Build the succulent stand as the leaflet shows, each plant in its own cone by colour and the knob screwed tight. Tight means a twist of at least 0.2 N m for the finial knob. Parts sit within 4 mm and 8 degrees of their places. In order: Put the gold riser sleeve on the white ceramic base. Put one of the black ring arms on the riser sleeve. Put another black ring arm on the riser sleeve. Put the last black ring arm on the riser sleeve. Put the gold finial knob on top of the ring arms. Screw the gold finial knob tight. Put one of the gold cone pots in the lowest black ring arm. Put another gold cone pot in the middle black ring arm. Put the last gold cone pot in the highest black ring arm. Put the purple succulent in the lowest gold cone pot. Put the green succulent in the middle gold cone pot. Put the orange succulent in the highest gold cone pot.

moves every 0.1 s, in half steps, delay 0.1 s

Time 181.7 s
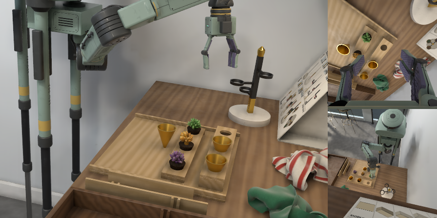C523 R552593563511598486594494535081e468566543

R439526452493472499500
R439526452494470500500
R441528453494470500500
R444530454493470499500
R444534458493472499500e423534486
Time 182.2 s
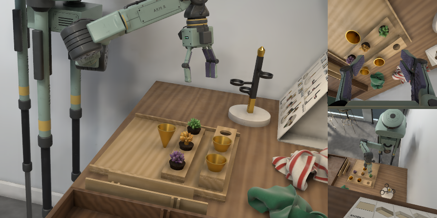C523 R535600551517597484580496559081e449575534

R445540460491472499500e413516499
R445544462491470499500e416524500
R447548461494472500500
R447556461496478500500
R448562463497486499500e432560502
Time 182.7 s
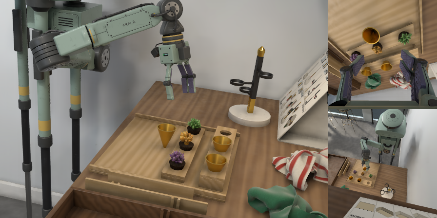C523 R521612540523596482562500579081e427585532

R463556472500494500500
R480546482
R492528492
R497510497
R498500501
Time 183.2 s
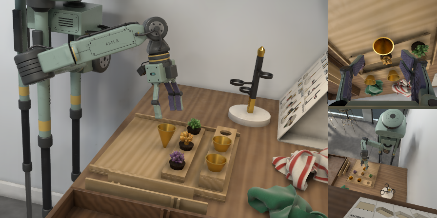C523 R514623534524596483558500581081e416597533

hold
hold
R503508501
R503518501
R503528501500498500500
R501534502e494514500
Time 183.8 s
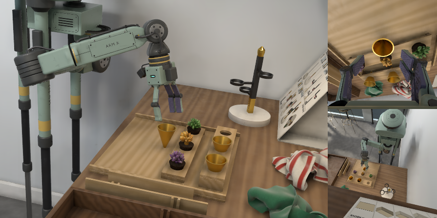C523 R514626535524596483558500581081e416598532

R499538503
R499540503498500501500
R501534502
R501522502
R498510501
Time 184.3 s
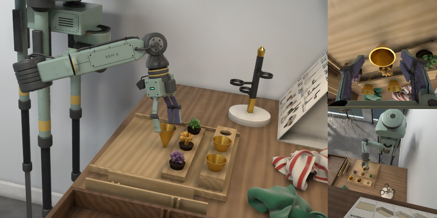C523 R514635535524596482558501582081e414603532

hold
R500500500
hold
R500500500500500500486
R502500499
R502500499500500500472
R502500499
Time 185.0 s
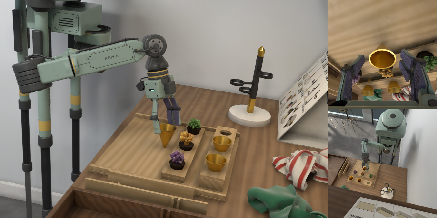C523 R514636535524596482558501582077e414604532

hold
hold
hold
hold
hold
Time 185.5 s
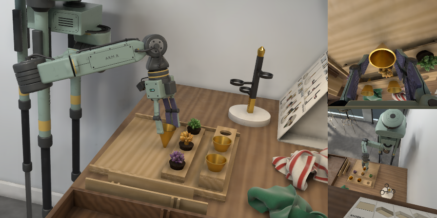C523 R514636535524596482558501582058e414604532

hold
R502480504
R503460507
R507438521e517458499
R510428535500502500500
R514430550500506500500
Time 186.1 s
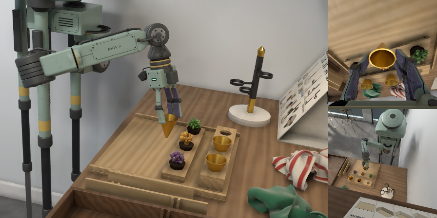C523 R515626538524595482558501582058e416599532

R522440562500510500500e544440501
R529454575500514500500
R532464582502514499500
R533474584502514499500e564442508
R536478582500514500500
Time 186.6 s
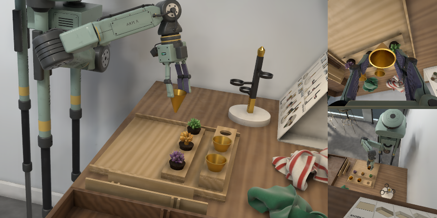C523 R522613557522595480566501575058e429584533

R541480583500514500500
R542484580502514499500e572448522
R539488579502514499500e582466520
R537490578502514499500e591484516
R544490579502514499500
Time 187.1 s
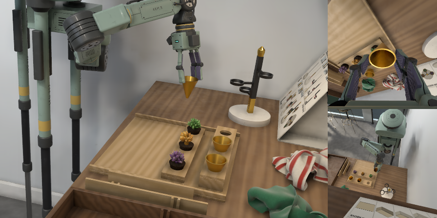C523 R532608579519596477576501565058e450569537

R548492580500514500500e596480534
R550494579499514498500e600490537
R551494576499512498500
R550494574500512500500e598502544
R552496574502514499500
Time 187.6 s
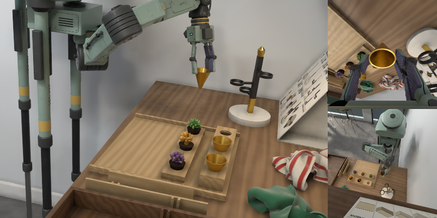C523 R545606600515595474584501554058e475564547

R558498571501514497500
R559494569499514498500
R561494568499514498500
R561496563501514497500
R565498562501514497500
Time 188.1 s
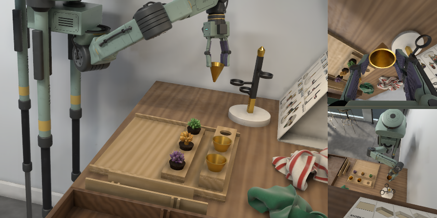C523 R561606619512595473591501542058e498563563

R569502558501514497500
R577506550499512498500
R583508539499510498500e550512574
R585514521501508497500
R580520504
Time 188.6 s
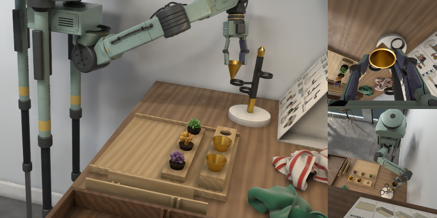C523 R581607632508596471595501531058e514565584

R564526488
R547524483
R522514486
R508504492
hold
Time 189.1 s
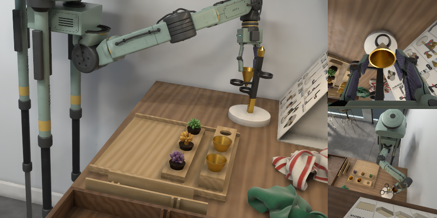C523 R593612630509596472595500530058e520571591

hold
R500506500
R500514500e500500500
R502524499
R502528499
